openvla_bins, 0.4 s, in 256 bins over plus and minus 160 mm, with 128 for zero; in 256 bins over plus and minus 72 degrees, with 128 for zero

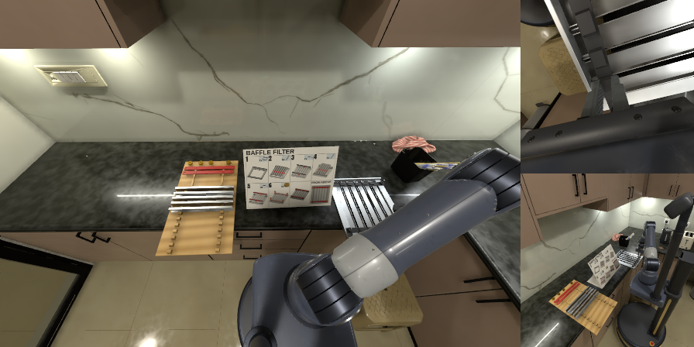R 605 236 759, 0 62 78, -3 -78 62, 15. Base. Head 0 52. Camera 787, 0 -62 -78

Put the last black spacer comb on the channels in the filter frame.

128 135 136 128 128 128 69 128 128 128 128 128
